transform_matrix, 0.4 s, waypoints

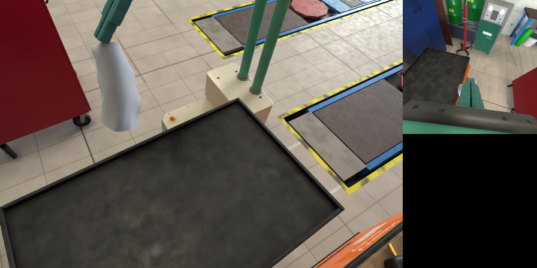R 426 398 1258, 65 12 -75, 18 -98 0, 2. Camera 506 898 1583, -33 -48 -81, -87 50 6
matrix: 0.735 0.177 0.655 0.426 0.131 -0.984 0.118 0.398 0.665 -0.001 -0.746 1.258; gripper: 0.002

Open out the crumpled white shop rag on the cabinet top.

matrix: 0.735 0.173 0.655 0.426 0.129 -0.985 0.116 0.396 0.666 -0.001 -0.746 1.257; gripper: 0.003
